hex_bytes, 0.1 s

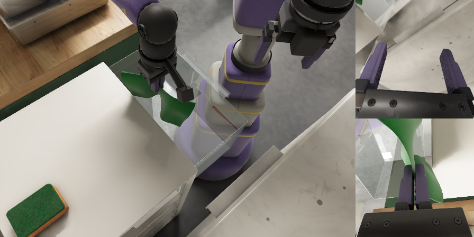R -23 498 322, -3 100 -2, -76 -4 -65, 2. L 185 329 271, 0 100 0, 100 0 -8, 68. Camera 1464, 4 90 44, 100 -5 0

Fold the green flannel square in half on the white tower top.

82876686D83C7FF855FFE800800800800800800000
